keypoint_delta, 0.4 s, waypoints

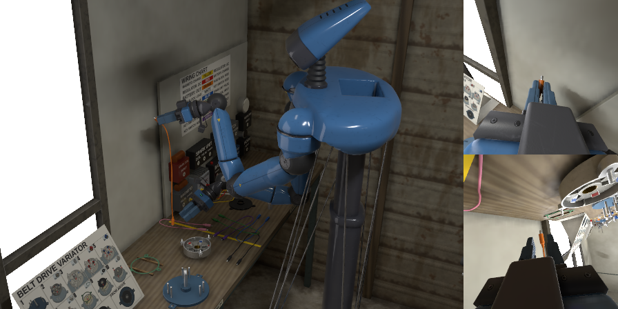R -188 1140 1907, -73 50 -47, 54 0 -84, 26. L -262 704 1881, -95 32 3, 3 0 100, 10. Base. Camera 1256, 0 41 91, 100 -1 0

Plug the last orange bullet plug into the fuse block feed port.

R462502477500500500500500500 L500500500500500490501500511 B500500500
